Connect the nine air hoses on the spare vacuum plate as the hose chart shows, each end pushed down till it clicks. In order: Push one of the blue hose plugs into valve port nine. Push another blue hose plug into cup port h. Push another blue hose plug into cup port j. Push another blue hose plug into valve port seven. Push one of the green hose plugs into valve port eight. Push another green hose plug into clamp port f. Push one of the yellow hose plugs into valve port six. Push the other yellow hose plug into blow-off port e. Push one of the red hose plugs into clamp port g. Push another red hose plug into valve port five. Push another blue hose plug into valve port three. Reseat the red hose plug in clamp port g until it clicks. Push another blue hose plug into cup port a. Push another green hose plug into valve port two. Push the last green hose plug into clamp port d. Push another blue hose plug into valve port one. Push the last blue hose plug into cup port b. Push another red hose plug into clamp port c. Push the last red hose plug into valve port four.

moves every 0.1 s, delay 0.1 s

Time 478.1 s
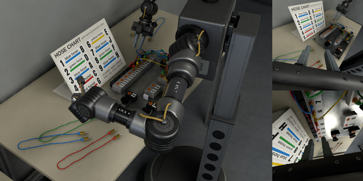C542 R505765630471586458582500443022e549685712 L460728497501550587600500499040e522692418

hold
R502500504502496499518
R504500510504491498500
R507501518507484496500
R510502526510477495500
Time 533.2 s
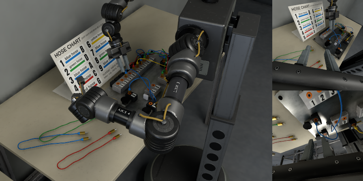C542 R492764581532587462576500565022e504687656 L460728497501550587600500499040e522693418

R514497537507486506500e504478514 L494527520500510500500
R518496551509481509500e507470521 L491537527500514500500
R522495561509477512500 L488547533499517500500e435475531
R524495566509474514500 L487552537499519500500e429492542
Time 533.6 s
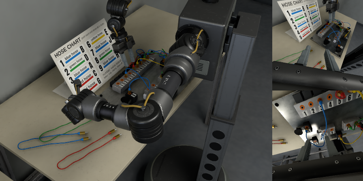C542 R497763596529593477561500579040e506680661 L457740505514550586599500484040e511684421

R525493568509473515500 L488557542500521500500e424505553
R524493569508473516500 L488561544501522500500
R523493567505473516500 L487556540500520500500
R524493567504473517500 L487555538500519500500
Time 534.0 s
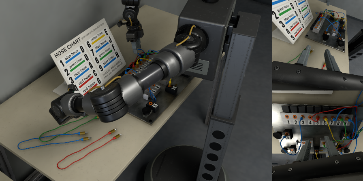C542 R507761622513599495529501596040e514669676 L452761520537550578590500457040e483684440

R524492565503473518500 L487553538500519501500
R524492564501473518500 L487553536500519501500
R524492561499474517500 L487550534499518501500
R523493561498474516500e600511566 L488545531499516501500
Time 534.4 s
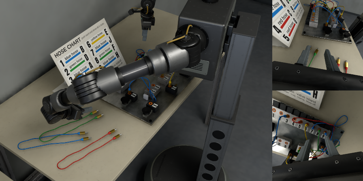C542 R516758648490599498492501600040e533665699 L447783534557549566576500435040e463697471

R522493557497475515500e614515556 L491533524499512501500
R522492554496476515500e626522542 L495522516500508501500
R524491553494476515500e633529525 L497512507500505501500
R524491554493475515500 L499505502
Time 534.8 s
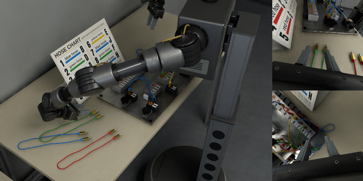C542 R524755671472595487460501591040e576671722 L444795543566550556565500424040e460712497

R524491555491475514500
R523492552491476513500
R519493545491479511500
R514494532494485508500
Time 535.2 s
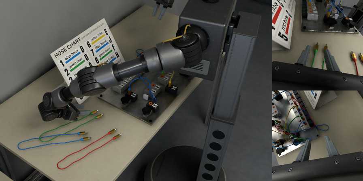C542 R534751691463586465432501573040e618682722 L444796544567550555564500423040e461714500

R508497518496491504500
R504498507 L499500499
hold
R500500500
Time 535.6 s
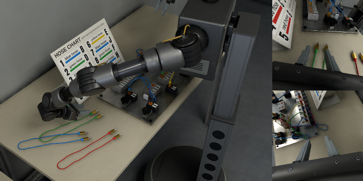C542 R537750698462582456424500565040e624683720 L444796544567550555564500423040e461714500

hold
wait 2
L502502501500500500488
L504504503
L508507507500501500500
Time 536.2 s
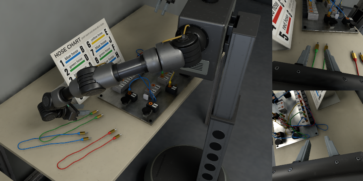C542 R537750698463582456424500565040e624683720 L444796544567550555564500423035e461714500

L511510510500502500500
L514514511
L515517511500501500500
L513517510500501500500
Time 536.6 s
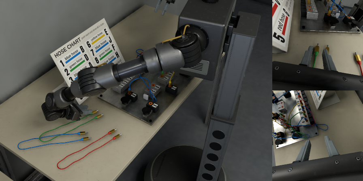C542 R537750698463582456424500565040e624683720 L447799546568550554563500422028e461716502

L510516508
L507512506
L505509503
L502505501
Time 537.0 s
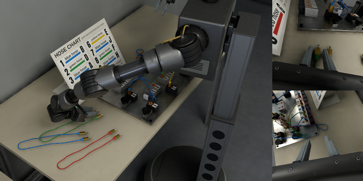C542 R537750698463582456424500565040e624683720 L452806550568550553562500421028e463720504

hold
hold
L500501500500500500472
hold
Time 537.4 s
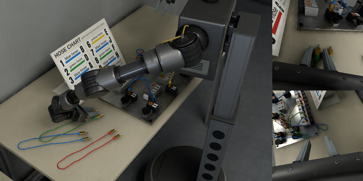C542 R537750698463582456424500565040e624683720 L452807551568550554562500421028e463721505

hold
hold
hold
hold
L501492501
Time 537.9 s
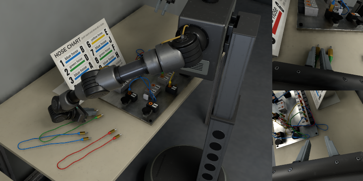C542 R537750698463582456424500565040e624683720 L452807551568550554562500421013e463721505

L501481501499501501500
L501462502498502502500
L504448504497504504500
L506437506496506505500
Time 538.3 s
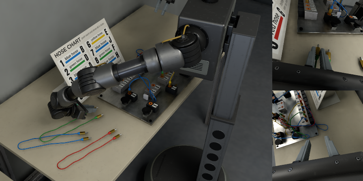C542 R537750698463582456424500565040e624683720 L453800551568551552561500421013e460712500

L508432508495508507500
L510437510494510509500
R500500500 L513447513493512512500
L516463518491515516500
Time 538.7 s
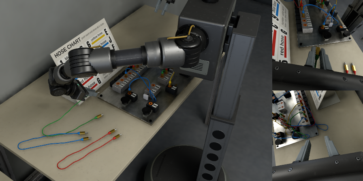C542 R537750698463582456424500565040e624683720 L455778554567559544555500416013e456685495

L519477522490518520500e503449536
L520488524490521523500e504462540
L520493526492522525500e506470541
L519495527494522526500e508472543
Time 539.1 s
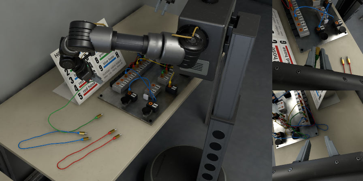C542 R537750698463582456424500565040e624684720 L463765562556581519532501405013e456665507

L519496528496522527500e510475544
L518496529498522527500e512479544
L518496530500521527500e515481546
L518496531502521527500
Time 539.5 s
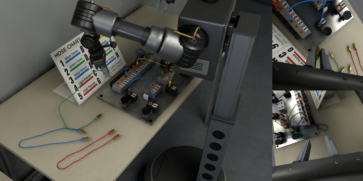C542 R537750698463582456424500565040e624683720 L470763573526597501502501400013e460655524

L518497532504521527500
L518498533506521526500
L519498534508522526500
L519500534510521525500e525504550
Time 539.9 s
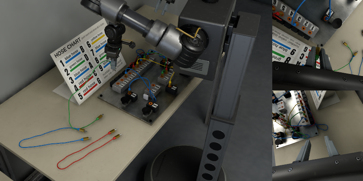C542 R537750698463582456424500565040e624683720 L476762584494600502477500403013e468649543

L518505533511520523500e517523543
L515517528510516518500e506544533
L511531521508512514500e497561523
L506546511505507508500e490575509
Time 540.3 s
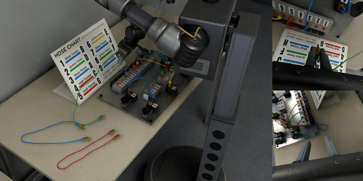C542 R537750698463582456424500565040e624683720 L484765599464591522448500414013e475656560

L502554504e490572501
L500548499e494554498
L499534499e496539494
L500517499
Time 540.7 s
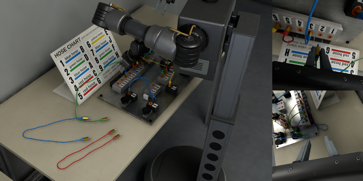C542 R537750698463582456424500565040e624683720 L486783602459587528443500418013e472681563

L500506499500500500500
hold
hold
hold
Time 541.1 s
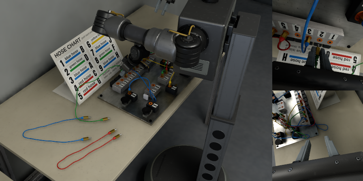C542 R537750698463582456424500565040e624683720 L486787602459587529443500418013e471687562

hold
L500501499
L500503499
L500505498
L499505499
L499506499
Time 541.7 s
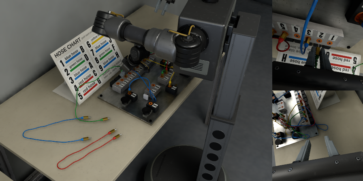C542 R537750698463582456424500565040e624683720 L486788602459587529443500418013e471688561

L500506500
L501506499
L501506500
L500506500
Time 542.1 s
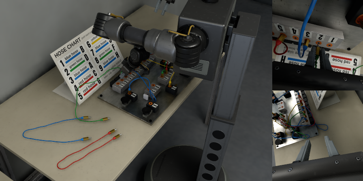C542 R537750698463582456424500565040e624683720 L486790601459587528443500418013e471690561

L500506500
L500505499
L500506500
L500507500
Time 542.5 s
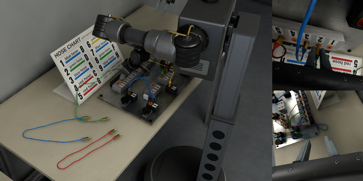C542 R537750698463582456424500565040e624683720 L486793601459586529443500418013e471692561

L500508500
L500508500
L500509500
L500511500
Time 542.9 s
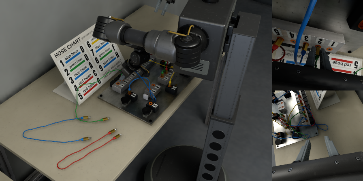C542 R537750698463582456424500565040e624683720 L486794601458586529443500418013e472693561

L500512500
L500510500
L500501500500500499500
hold
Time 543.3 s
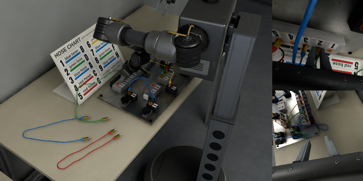C542 R537750698462582456424500565040e624683720 L486795601458586529443500418013e472695561

hold
hold
hold
hold
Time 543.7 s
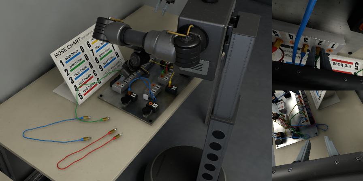C542 R537750698463582456424500565040e624684720 L486795601458586529443500418013e472694561

L500500500499500499500
L500499500
hold
hold
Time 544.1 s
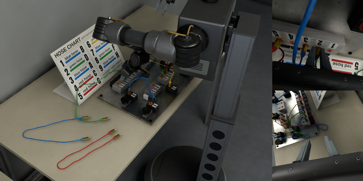C542 R537750698463582456424500565040e624684720 L486795601459587528443500418013e472694561

hold
L501499500500500500510
L501499500500500500509
hold
hold
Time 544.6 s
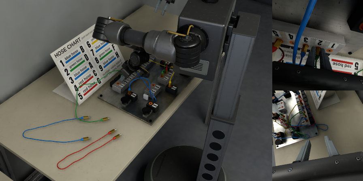C542 R537750698463582456424500565040e624683720 L486795601459587528443500418013e472694561

hold
hold
L500499499
hold
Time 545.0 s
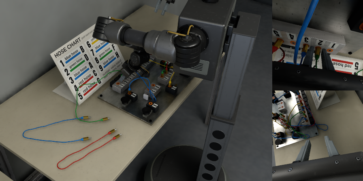C542 R537750698463582456424500565040e624683720 L486795602459587528443500418022e472694561

hold
L502495498
L505488496
L509478494
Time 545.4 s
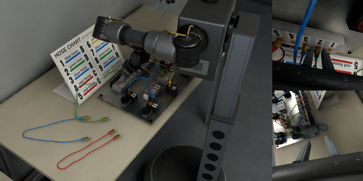C542 R537750698463582456424500565040e624683720 L486794601459587528443500418022e471694561

L511469492
L511460493
L508455495
L504455497
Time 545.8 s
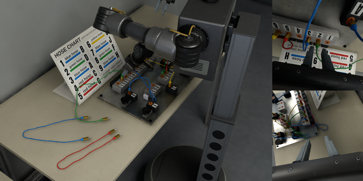C542 R537750698463582456424500565040e624683720 L490781598459587529443500418022e473684564

L501459499e507454503
L500469500e510458504
L500479500e510469504
L500490500e506484502
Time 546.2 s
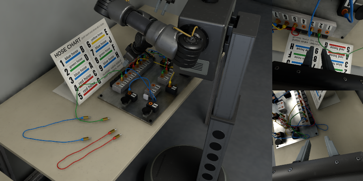C542 R537750698463582456424500565040e624683720 L491767598459587529443500418022e475667565

R500500500 L500496500e501494500
hold
hold
hold
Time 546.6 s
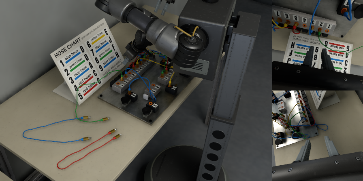C542 R537750698463582456424500565040e624683720 L491764598459587528443500418022e477663566

L496500491499496498518
L492500480498491496500
L484501463496484492500
L478502448495478489500
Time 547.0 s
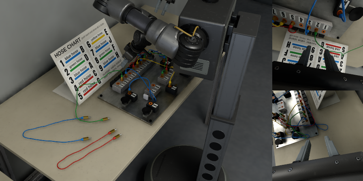C542 R537750698463582456424500565040e624683720 L489764593460589524450500414040e475662563

L474502437494473486500
L473502432495471484500e467494421
L473501431497470483500e471495409
L474502434499471483500e479498403
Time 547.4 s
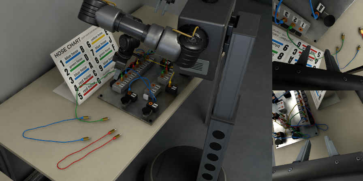C542 R537750698463582456424500565040e624683720 L479765569473596505484500401040e463660540

L476508439500472484500e487508408
L479518446501475486500e494521419
L484534458501481489500e496542434
L487549469501486492500
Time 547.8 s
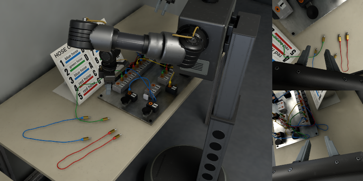C542 R537750698463582456424500565040e624683720 L470770546493600499521501402040e457663504

L492558480501491495500
L495558489501494498500
L498546495
L500532498500499500500
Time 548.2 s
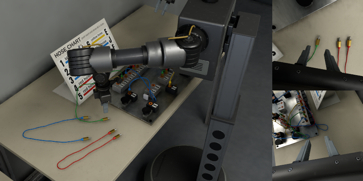C542 R537750698463582456424500565040e624683720 L467792538500600500532500405040e456683491

L500516500
hold
hold
hold
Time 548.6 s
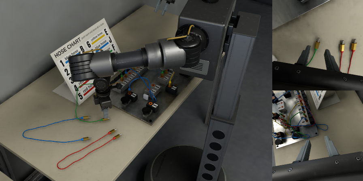C542 R537750698463582456424500565040e624683720 L467798538500600500533500405040e456690491

hold
L500503501500500500488
L500506501
L500512501
L499516500
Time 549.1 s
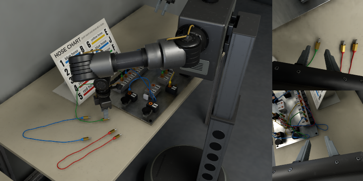C542 R537750698463582456424500565040e624683720 L467799538500600500533500405034e456691492

L500519500
L500519500
L500515500
L500510500
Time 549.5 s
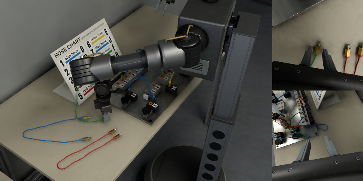C542 R537750698463582456424500565040e624683720 L466807538500600500533500405028e457696493

L500505500
hold
hold
L500500500500499500472
hold
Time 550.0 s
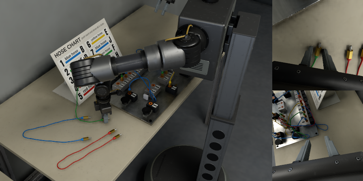C542 R537750698463582456424500565040e624683720 L466809538500600500533500405028e457698493

hold
hold
hold
hold
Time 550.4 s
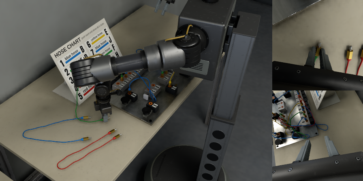C542 R537750698463582456424500565040e624683720 L466809538500600500533500406013e457698493

L500495501
L501489503500497500500
L502486509500491500500
L504487515500484500500
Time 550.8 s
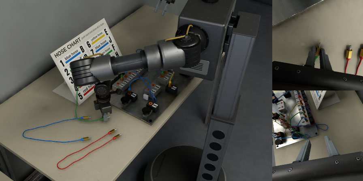C542 R537750698463582456424500565040e624683720 L466807539500600500535500406013e457697493

L506492523500477500500e497498520
L507498527500473500500
L507505526500474500500
L506511521500478500500
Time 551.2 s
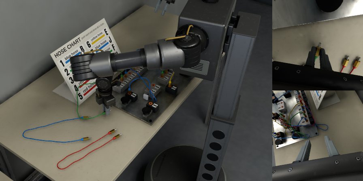C542 R537750698463582456424500565040e624683720 L468803547500600500559500419013e456696500

L503513513500486501500
L501513506500493501510
L501508501500497500505
hold
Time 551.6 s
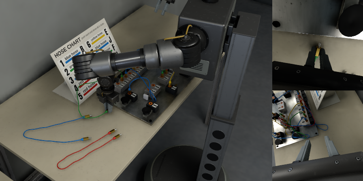C542 R537750698463582456424500565040e624683720 L470808553500600500575500434013e457701506

L500500500
hold
hold
L500500500501501500500
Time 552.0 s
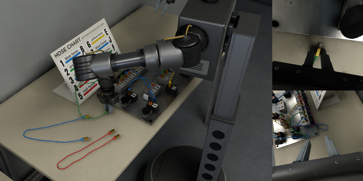C542 R537750698463582456424500565040e624683720 L470809553500600500576500435018e457702506

L500499500504501497500
L500499500508500493500
L501498500515499487500
L501497500520500482500
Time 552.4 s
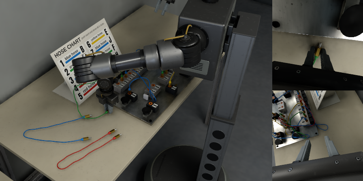C542 R537750698463582456424500565040e624683720 L470809553504600504576500435018e457702502

L500497499524500480500
L499496500525500479500
L500497500526500479500
L500496502526500479500
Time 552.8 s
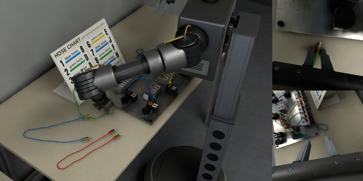C542 R537750698463582456424500565040e624683720 L470808553525593528576499435018e461705483

L501498501525500479500
L500498501524500480500
L500499499519500483500
L500499500514500488500
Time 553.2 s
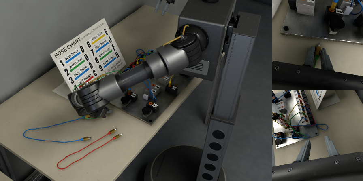C542 R537750698463582456424500565040e624683720 L470807554550564558576500435018e465714478

L501499501
hold
hold
hold
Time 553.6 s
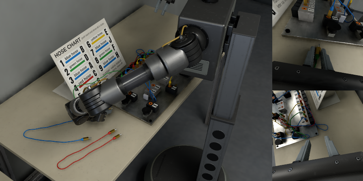C542 R537750698463582456424500565040e624683720 L470806554557550565576500434018e467719479

hold
L501502500
L503503500500500499482
hold
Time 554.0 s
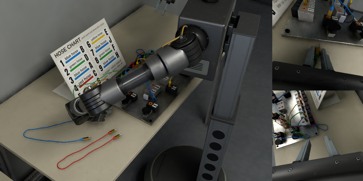C542 R537750698463582456424500565040e624683720 L470806553556550565576500435018e467719479

hold
L501501500500500500500
hold
hold
